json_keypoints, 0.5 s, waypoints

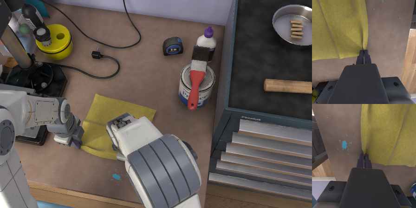R 540 36 13, 0 0 -100, 100 -9 0, 3. L 556 213 14, 0 0 -100, -100 9 0, 2. Camera 294 -100 924, 44 10 -89, 19 -98 -1
{"right": {"points": [539.3, 35.2, 133.4, 528.2, 36.5, 13.4, 550.8, 34.5, 13.5]}, "left": {"points": [556.8, 213.7, 133.6, 545.3, 214.2, 13.6, 567.4, 212.2, 13.5]}}

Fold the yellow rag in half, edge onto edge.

{"right": {"points": [542.5, 34.2, 140.5, 530.9, 35.7, 20.5, 554.0, 33.6, 20.5]}, "left": {"points": [560.8, 213.3, 141.6, 548.9, 213.8, 21.6, 571.8, 211.8, 21.5]}}
